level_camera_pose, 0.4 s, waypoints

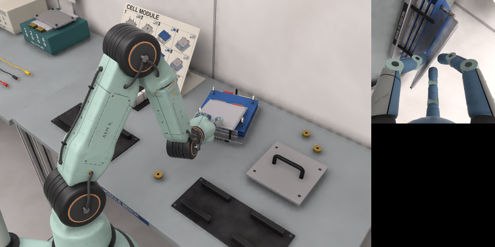R 70 866 988, 39 38 84, 14 -93 35, 20, tips 0 -20 148, 15 9 147, -15 8 146. Base. Camera 991, -2 66 75, 100 2 0
R518716497539538584514407535020t500500500i500500500m500500500 B500500500

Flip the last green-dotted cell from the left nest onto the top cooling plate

R517717498539537584514407534015t500508497
